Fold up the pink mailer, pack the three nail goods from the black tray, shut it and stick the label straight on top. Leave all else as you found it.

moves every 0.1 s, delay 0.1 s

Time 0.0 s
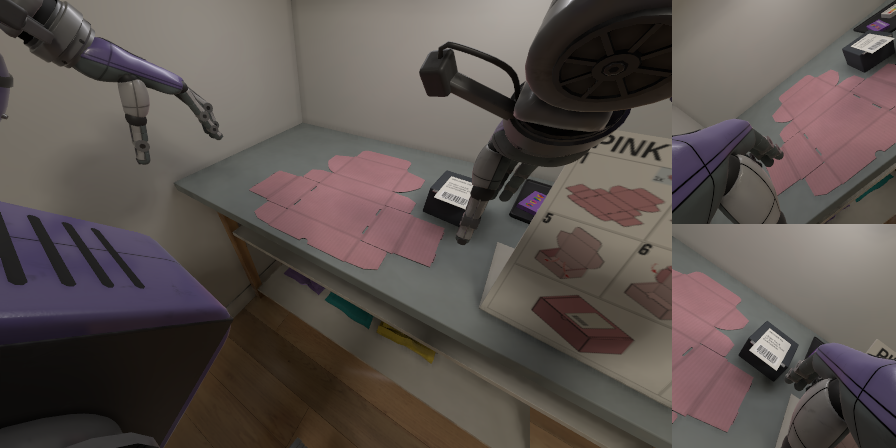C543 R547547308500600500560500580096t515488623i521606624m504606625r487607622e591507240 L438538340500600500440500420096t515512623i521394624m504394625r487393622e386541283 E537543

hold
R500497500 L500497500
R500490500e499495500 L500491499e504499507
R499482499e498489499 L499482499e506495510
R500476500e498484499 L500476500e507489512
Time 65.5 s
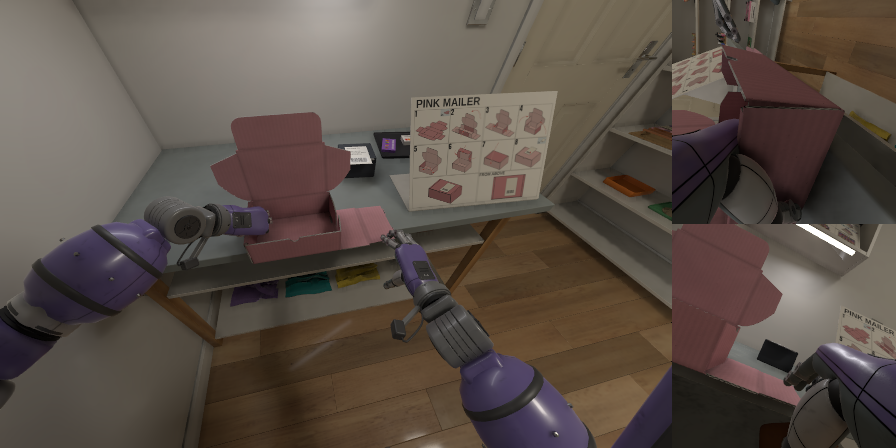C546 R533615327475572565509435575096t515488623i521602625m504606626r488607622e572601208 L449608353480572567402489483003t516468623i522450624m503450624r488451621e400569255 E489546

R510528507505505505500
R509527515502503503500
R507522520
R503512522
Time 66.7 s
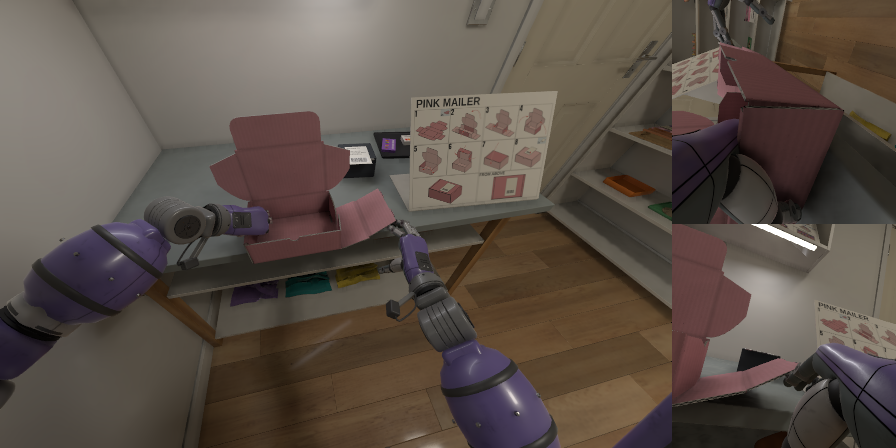C546 R531607336467567567524438574096t515488623i520601626m504606626r488607622e570604219 L449608353480572567402489483003t516468623i522449624m503450624r488451621e400569255 E489546

R474475499497499507500i501507498
R473477500497499506500i501505498
R474479503496498504500
R475484509495496499500e495503533
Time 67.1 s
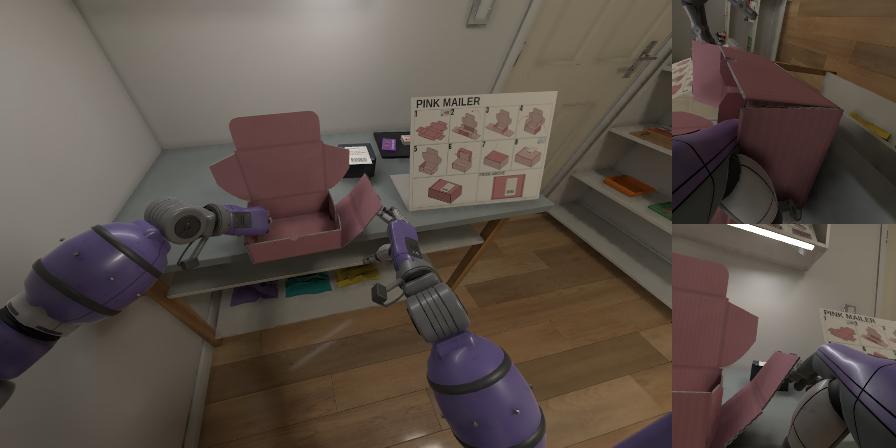C546 R520596336460566563528443577096t515488623i521606624m504606626r488607622e564606225 L449608353480572567402489483003t516468623i522449624m503450624r488452621e400569255 E489546

R475489515494495493500e497501543
R475491518493495491500i501503499
R475491518494495491500
R478493519494495493500
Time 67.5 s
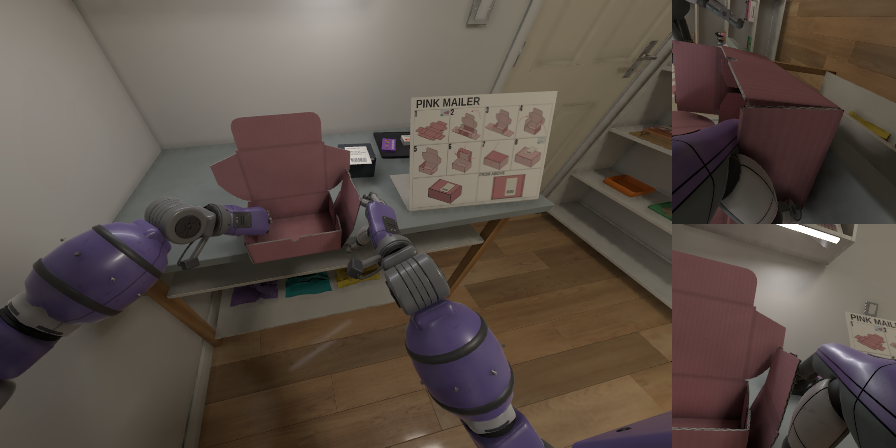C546 R509591341462575555519448584096t515488623i521607624m504606626r488607622e561606244 L449608353480572567402489482003t516468623i522449624m503450624r488452621e400569255 E489546

R482494520495496494500i501501500
R490496514497497496500
R496499506i501499501
R499501502500500500500i501498501
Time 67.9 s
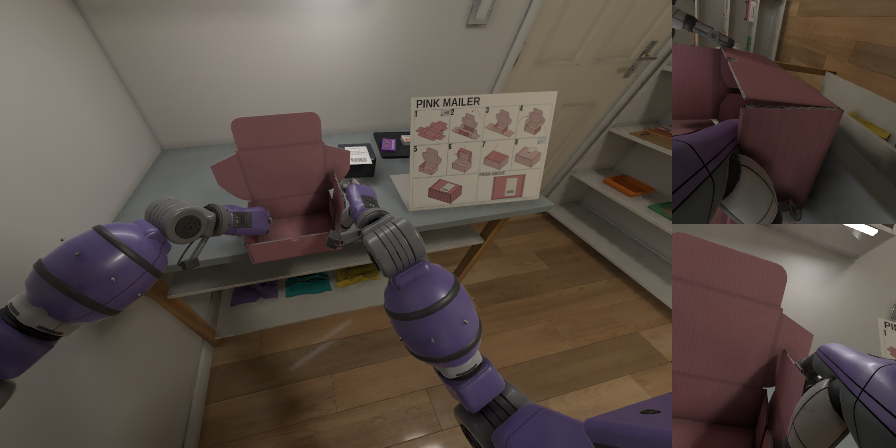C546 R504589347465580548511452587096t515487623i521609623m504606626r488607622e558604254 L449608353480572567402489482003t516468623i522449624m503450624r488452621e400569255 E489546

hold
hold
R496501501501496493500i500498501
R492500500502492486500
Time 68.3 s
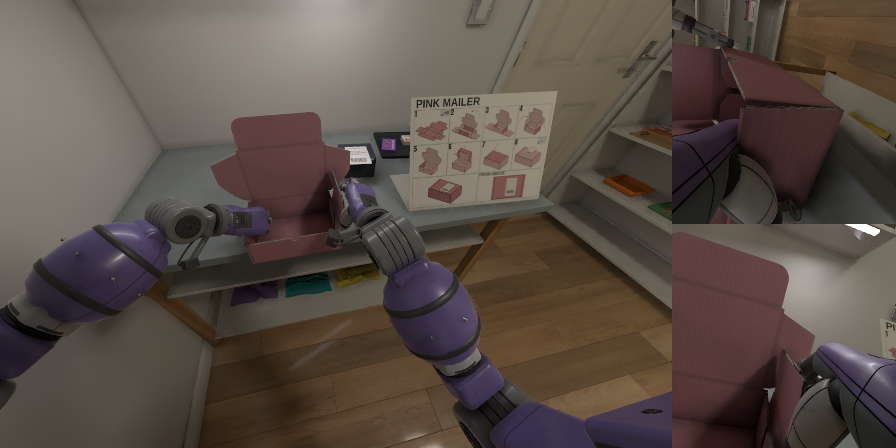C546 R503589347466581548510452587096t515487623i522607624m504606626r488607622e558604255 L449608353480572567402489482003t516468623i522449624m503450624r488452621e400569255 E489546

R491500499502490483500t501502501
R490500499502490483500
R490501500501491483500t500501500i500498501
R489502500500491483500
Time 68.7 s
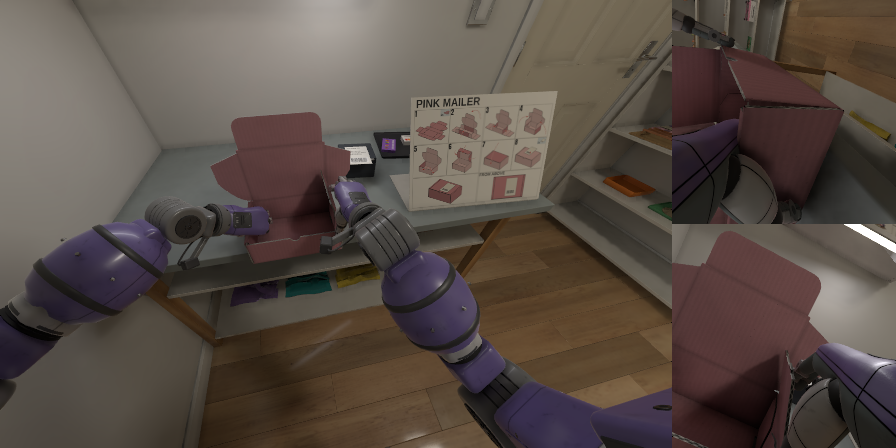C546 R500589346482586547483450585096t515488623i520606624m504606626r488607622e561601262 L449608353480572567402489483003t516468623i522449624m503450624r488452621e400569255 E489546

R488503500499491482500i502498501
R489504500498491482500e500489523
R490505501496491483500e498487524
R491507502492491484500i503500500
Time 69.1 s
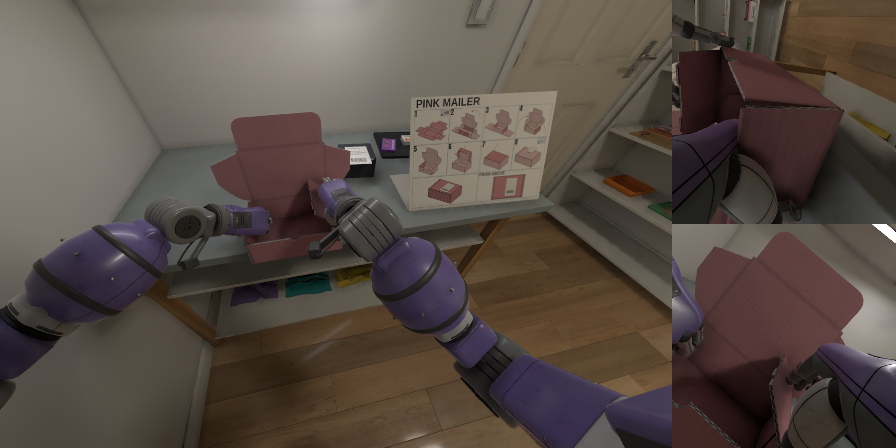C546 R496590346499590543461460583096t515488623i520605624m504606626r488607622e560596272 L449608353480572567402489483003t516468623i522449624m503450624r488452621e400569255 E489546

R491508502490492485500
R491507502491492486500t500499500
R494505502494494491500
Ri502503499
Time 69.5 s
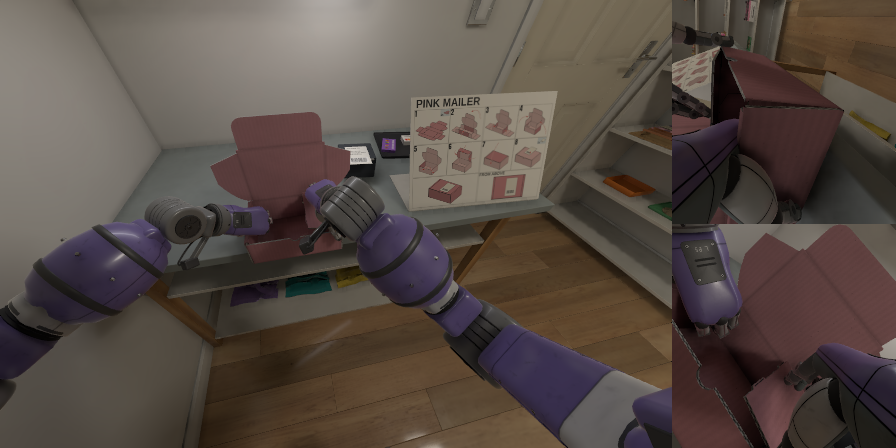C546 R494593346512593534447477582096t515488623i521603625m504606626r488607622e557592280 L449608353480572567402489482003t516468623i522449624m503450624r488452621e400569255 E489546

hold
Ri502504498
Ri501504498
R501501501500499498500t500501501r500499500
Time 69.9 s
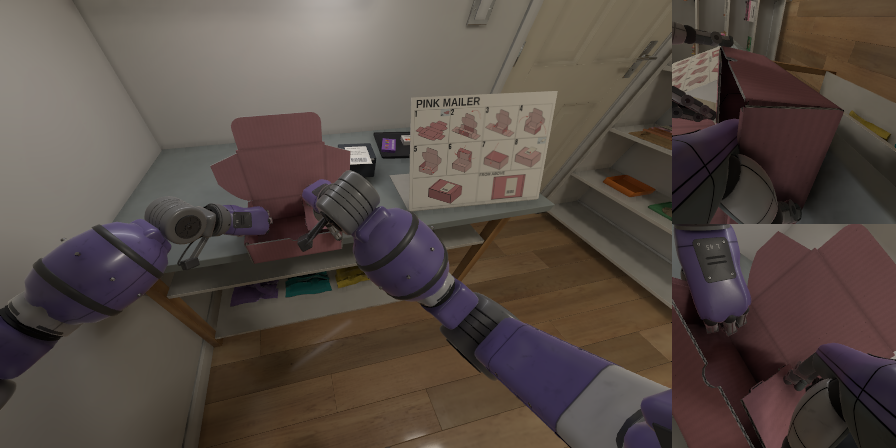C546 R494593346513594533446479581096t515487623i522604625m504606626r488607622e557592280 L449608353480572567402489483003t516468623i522449624m503450624r488452621e400569255 E489546

R504500499501493494500
R506500498502487490500i500504499
R507501501505484490500
R506501505506484493500t500506502i499496501m500496500r500497500
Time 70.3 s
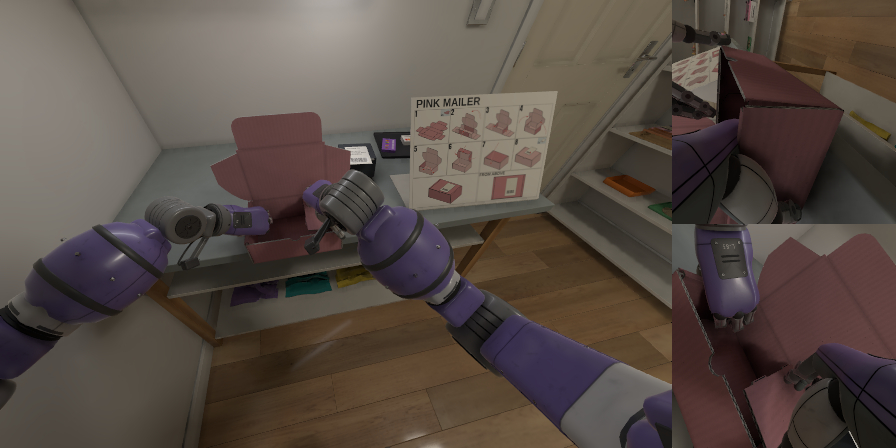C546 R496592345518590540432482571096t515488623i522608624m504606626r488606622e562590281 L449608353480572567402489483003t516468623i522449624m503450624r488452621e400569255 E489546

R504502507506485495500m500495500r500496500
R502502507505487497500i500492502r500496500
R501502506504490498500m500501500r500497500
R501502507504490499500t500516502i500488502m500497500r500494500
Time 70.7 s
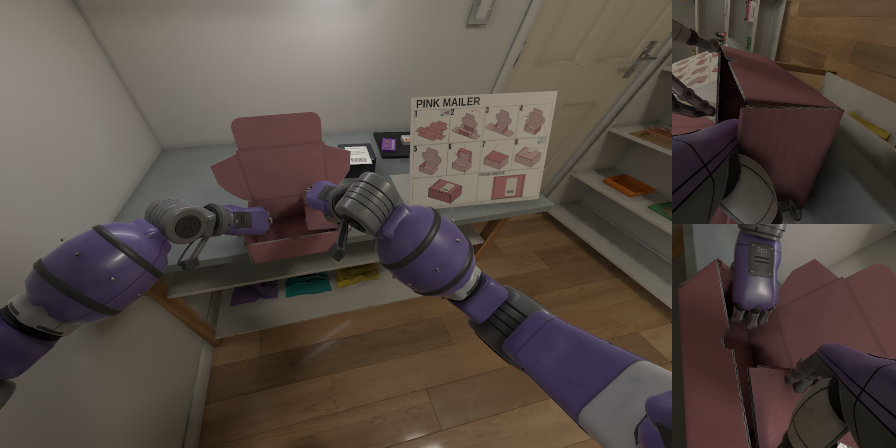C546 R497592348514586549420481556093t515494625i521603625m504602626r488602622e570587281 L449608353480572567402489483003t516468623i522449624m503450624r488452621e400569255 E489546

R500502507504490500500t501531502i500480503m500492501
R500502506504490500500t501539499i500476502m500488500
R499502506504490501500t502530497i500481501m500490500r500498500
R498502506504489502500t503523495i500487499m500492499r500496500
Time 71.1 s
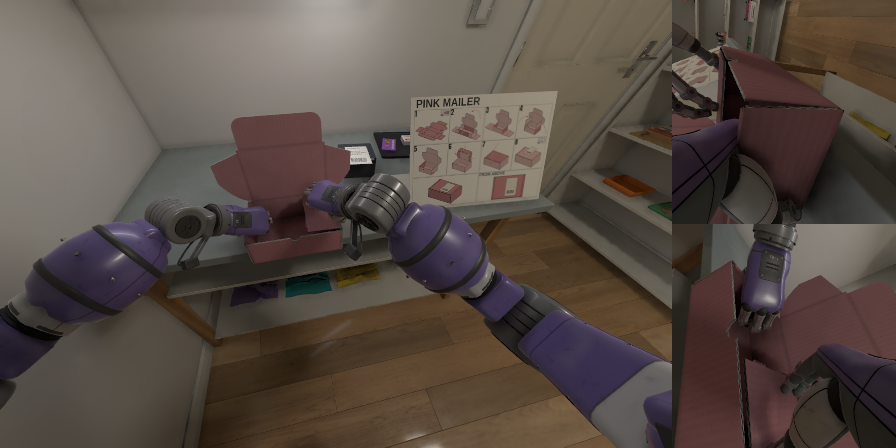C546 R497592350507583556412479543055t513518627i520583627m504593626r488597622e575586280 L449608353480572567402489483003t516468623i522449624m503450624r488452621e400569255 E489546

R497501507504488502500t504521494i500490498m500494499r500494500
R496501507504489502500t505534487i500473493m500475497r500489500
R495502507504489502500t504524492i500481495m500479498r500486500
R494503506503487502500t504518494i500488497m500486499r500488500
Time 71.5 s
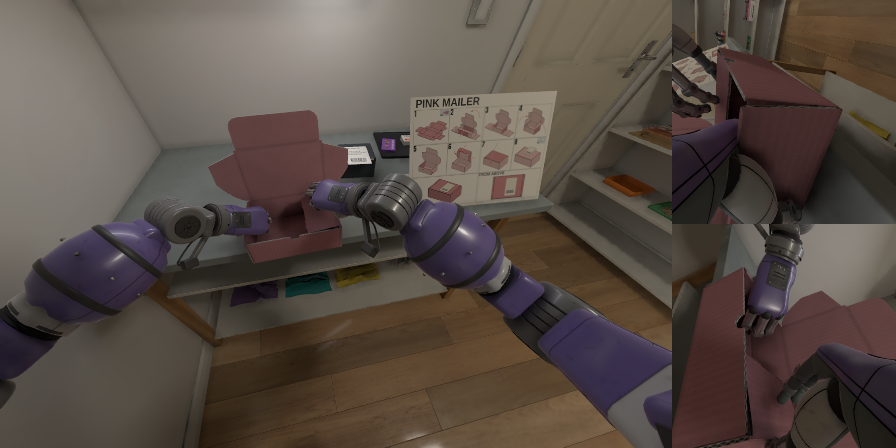C546 R497592353496579561407475527029t512527624i520565625m504576624r488588622e581583280 L448608353480572567402489482003t517469624i522450624m504451623r488453620e399569255 E489546

R493503508502484502500t504506498i500504500m500502500r500495500
R493504510502482502500t503492501i501517503m500513502r500502500
R494504512502481502500t502485501i501523503m500516502r500505500
R496503513501481502500t502486500i501520501m500512501
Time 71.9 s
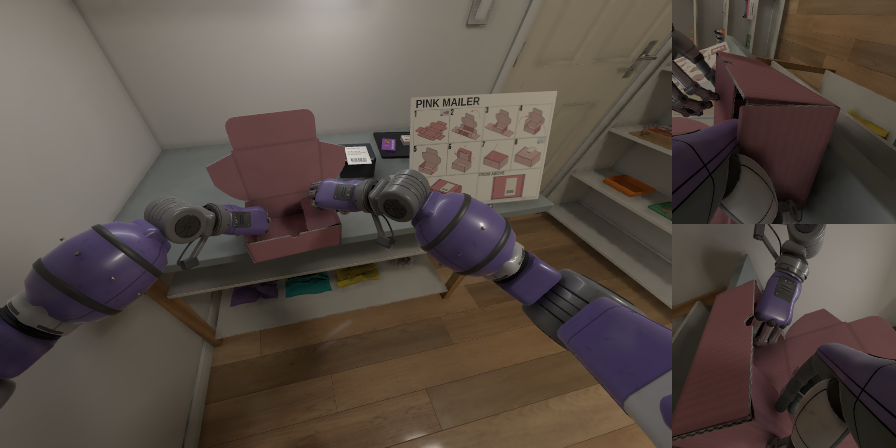C546 R496593356481576562404472504039t514519624i521571625m504576625r488581622e586575284 L448608353479572566402488481003t517469624i522450624m504451623r488453620e400569255 E489546

R498502515501481502500t501489500i500514499
R498505513502483499500t500495500i500509499
R496512507502489493500t500499500
R495518502502495487500t500506500i500496500m500496500r500496500
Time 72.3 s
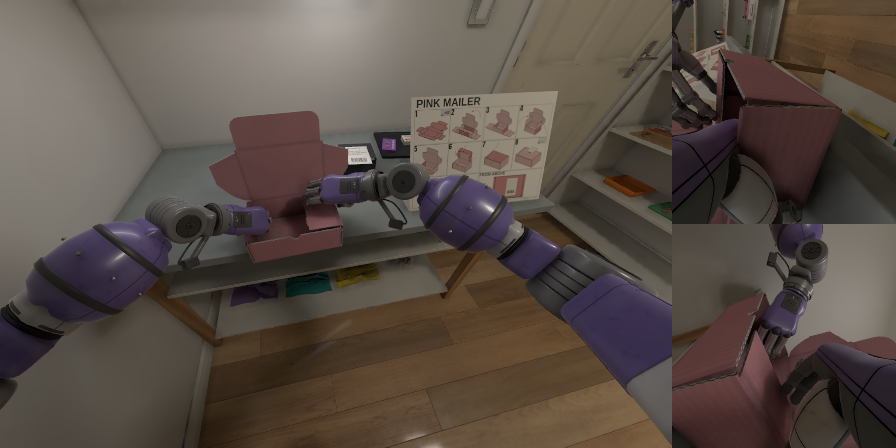C546 R494594360465575557406473479065t515507624i521590625m504584625r488584622e583571289 L448608353479572566402488482003t516469624i522450624m504451623r488453620e400569255 E489546

R497517501502498488500i500492501m500495500r500495500
R500514501501499493500t500505500i500493501m500495500
R502513501501500496500t500504500i501500500m500497500
R502512502501500496500t500505500i500497500m500499500r500498500
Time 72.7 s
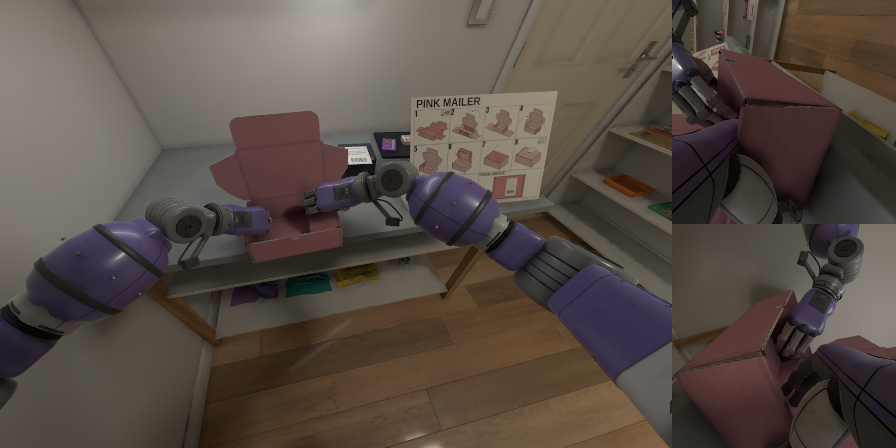C546 R494601360474578558404487475055t515513624i520585626m504580625r488580622e581570291 L448608353479572566402488482003t516469624i522450624m504451623r488453620e400569255 E489546

R501510502500499496500t500505500i501497500
R502508502500499496500t500506499i500493500m500498499r500497500
R503507502501499496500t500505499i501494500m500497500r500497500
R503506502501499496500t500505500i500494500m500496500r500496500
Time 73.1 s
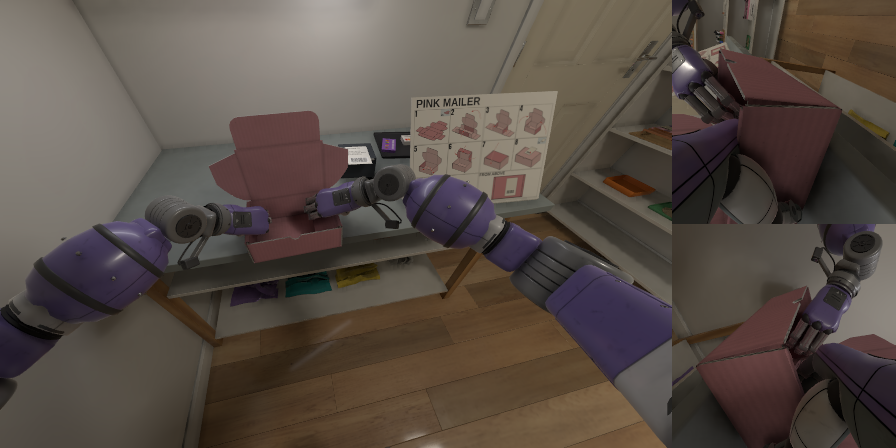C546 R495604361478578558404493474045t515520624i520582625m504577625r488577622e581570291 L448608353479572566402488482003t516469624i522450624m504451623r488453620e400569255 E489546

R502505502501499496500t500504500i500495500m500497500r500496500
R502504501501500496500t500504500i500495500m500497500r500496500
R502504502501500497500t500504500i500495500m500496500r500496500
R503503502501501497500t500505499i501494500m500496500
